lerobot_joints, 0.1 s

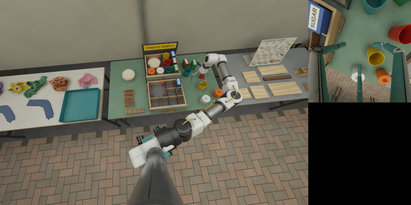R joints 66 90 -69 66 -88 87 -92, 397 -707 152, 0 1 -100, -39 -92 -1, 98, tips 0 -56 199, 47 28 200, -47 27 200. Torso joints 383. Base. Camera 43 -38 1082, 32 -15 -93, -44 -90 -1
{"j1.pos": 65.9, "j2.pos": 89.9, "j3.pos": -68.6, "j4.pos": 65.6, "j5.pos": -88.3, "j6.pos": 86.6, "j7.pos": -91.7, "grip.pos": 56, "thumb_x.pos": 0.0, "thumb_y.pos": -56.3, "thumb_z.pos": 199.2, "index_x.pos": 47.1, "index_y.pos": 27.5, "index_z.pos": 199.6, "middle_x.pos": -47.3, "middle_y.pos": 27.3, "middle_z.pos": 199.5, "t1.pos": 382.8, "forward.pos": 0.0, "left.pos": 0.0, "turn_left.pos": 0.0}

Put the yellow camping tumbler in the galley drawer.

{"j1.pos": 63.5, "j2.pos": 91.8, "j3.pos": -69.8, "j4.pos": 57.3, "j5.pos": -85.4, "j6.pos": 83.7, "j7.pos": -100.4, "grip.pos": 56, "thumb_x.pos": 0.0, "thumb_y.pos": -55.2, "thumb_z.pos": 199.4, "index_x.pos": 47.4, "index_y.pos": 27.7, "index_z.pos": 199.6, "middle_x.pos": -47.7, "middle_y.pos": 27.4, "middle_z.pos": 199.5, "t1.pos": 382.8, "forward.pos": -0.1, "left.pos": -0.1, "turn_left.pos": 0.0}
